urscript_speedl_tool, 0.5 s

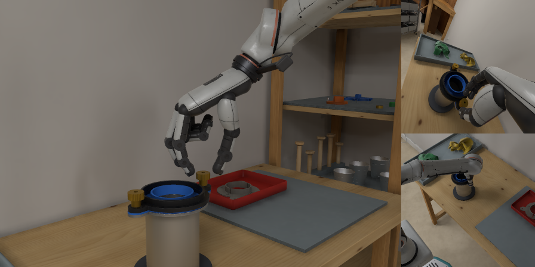R 6 205 764, -4 100 1, -99 -3 -11, 34, tips 21 39 176, 33 94 178, 9 94 178, -14 57 94, -30 55 84. Base. Camera 404, 0 18 98, 100 0 0

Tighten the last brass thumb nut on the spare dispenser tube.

speedl(in_tool([-0.001, 0.000, 0.020, -0.01, 0.06, -1.76]), a=5)
rq_move(201)
set_thumb([0.000, 0.007, -0.001])
set_index([0.000, -0.006, 0.002])
set_middle([0.000, -0.010, 0.000])
set_ring([0.000, 0.000, 0.000])
set_little([0.000, 0.000, 0.000])
set_base([0.000, 0.000, 0.000])
